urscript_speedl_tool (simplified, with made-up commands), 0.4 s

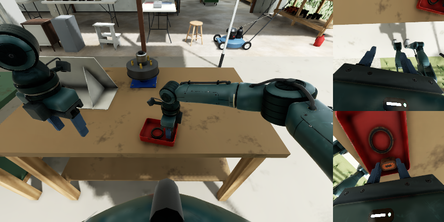R 15 506 397, 0 100 0, 26 0 97, 41. L -252 304 249, 0 100 0, 97 0 -26, 67. Base. Head 0 44. Camera 1338, 0 70 72, 100 0 0

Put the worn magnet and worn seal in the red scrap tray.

right: speedl(in_tool([0.001, -0.001, 0.014, 0.01, 0.00, 0.00]), a=5)
right: rq_move(186)
left: speedl(in_tool([-0.001, 0.000, -0.001, 0.00, 0.00, 0.00]), a=5)
left: rq_move(100)
set_base([0.000, 0.000, 0.000])
set_head([0.00, 0.00])
